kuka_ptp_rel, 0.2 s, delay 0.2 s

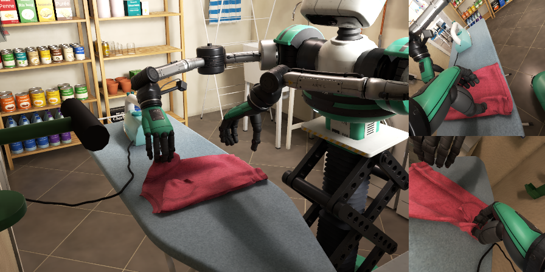R joints 95 31 -86 62 117 -69 -58, 607 -100 950, 0 0 -100, 12 99 0, 0, tips 17 42 122, 21 58 125, 4 56 125, -13 52 122, -28 54 110. L joints 109 46 -97 116 102 -51 -8, 424 9 989, -1 0 -100, -26 97 0, 51, tips 15 -14 124, 21 -80 125, 4 -80 125, -12 -81 121, -28 -83 109. Torso joints 238. Base. Camera 963 750 1388, -45 -80 -38, -87 50 -2

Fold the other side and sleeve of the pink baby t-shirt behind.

R: PTP_REL {A1 0.86, A2 -0.58, A3 -1.37, A4 -0.11, A5 0.99, A6 0.68, A7 0.22}
L: GRIP(51.7)
